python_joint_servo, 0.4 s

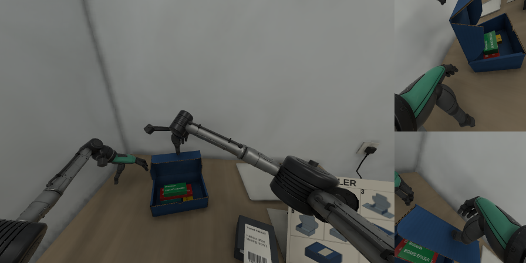R joints 81 12 -68 76 34 -75 54, 649 29 996, 15 1 -99, 98 9 15, 47, tips 15 17 124, 21 79 125, 4 79 125, -12 80 122, -28 81 109. L joints 62 23 -22 43 66 -79 -59, 642 255 847, -7 -5 -100, -57 82 0, 96, tips 15 22 117, 21 -116 118, 4 -117 119, -12 -117 116, -27 -112 97. Torso joints 255. Base. Camera 144 -9 1337, 88 -9 -46, -10 -100 1
right.servo_j([1.415, 0.214, -1.191, 1.324, 0.596, -1.314, 0.935])
right.gripper.move(0.047)
right.move_thumb(0.015, 0.017, 0.124)
right.move_index(0.021, 0.079, 0.125)
right.move_middle(0.004, 0.079, 0.125)
right.move_ring(-0.012, 0.080, 0.122)
right.move_little(-0.028, 0.081, 0.109)
left.servo_j([1.080, 0.407, -0.391, 0.744, 1.147, -1.378, -1.031])
left.gripper.move(0.096)
left.move_thumb(0.015, 0.022, 0.117)
left.move_index(0.021, -0.116, 0.118)
left.move_middle(0.004, -0.117, 0.119)
left.move_ring(-0.012, -0.117, 0.116)
left.move_little(-0.027, -0.112, 0.097)
torso.move(0.255)
base.move(0.000, 0.000, 0.000)

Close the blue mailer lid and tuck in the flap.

right.servo_j([1.296, 0.347, -1.231, 1.641, 0.511, -1.402, 1.084])
right.gripper.move(0.051)
right.move_thumb(0.015, 0.014, 0.125)
right.move_index(0.021, 0.080, 0.125)
right.move_little(-0.028, 0.082, 0.109)
left.servo_j([1.081, 0.407, -0.391, 0.742, 1.146, -1.378, -1.031])
left.move_thumb(0.015, 0.023, 0.117)
left.move_little(-0.028, -0.114, 0.095)
